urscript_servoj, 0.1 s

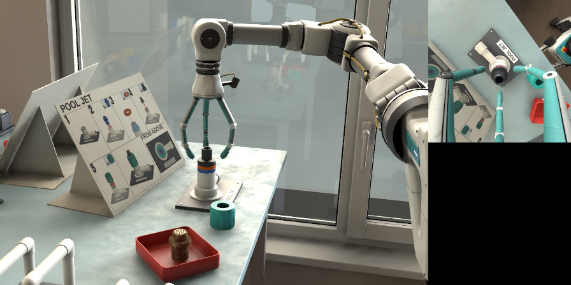R joints -29 105 43 93 -79 92 93, 505 -462 131, 0 0 -100, -18 98 0, 75, tips 0 -44 199, 38 22 199, -38 22 199. Torso joints 220. Base. Camera 334 989 638, 10 -94 -31, -99 -11 2
servoj([-0.5027, 1.8313, 0.7426, 1.6219, -1.3734, 1.6132, 1.6172])
rq_move(146)
set_thumb([0.000, -0.044, 0.199])
set_index([0.038, 0.022, 0.199])
set_middle([-0.038, 0.022, 0.199])
set_torso([0.220])
set_base([0.000, 0.000, 0.0000])

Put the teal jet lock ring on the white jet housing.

servoj([-0.4919, 1.8410, 0.7632, 1.6070, -1.3628, 1.6455, 1.6137])
rq_move(145)
set_base([0.000, 0.000, -0.0001])
